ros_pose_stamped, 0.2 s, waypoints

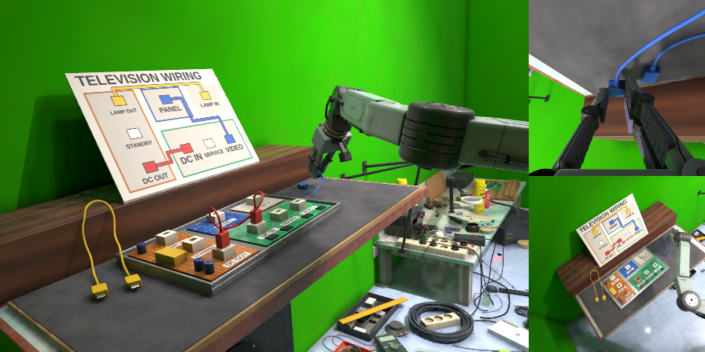R 921 -168 66, 54 -35 -76, 51 86 -3, 21. Base. Camera 395 819 308, 57 -79 -22, -82 -57 -8
pose: {position: {x: 0.9211, y: -0.1679, z: 0.0664}, orientation: {x: 0.243, y: 0.907, z: -0.104, w: 0.328}}
gripper: {position: 0.0209}
base: {forward: 0.0000, left: 0.0000, turn_left: 0.000}

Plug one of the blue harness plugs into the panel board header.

pose: {position: {x: 0.9203, y: -0.1318, z: 0.0964}, orientation: {x: 0.038, y: 0.936, z: -0.149, w: 0.317}}
gripper: {position: 0.0001}
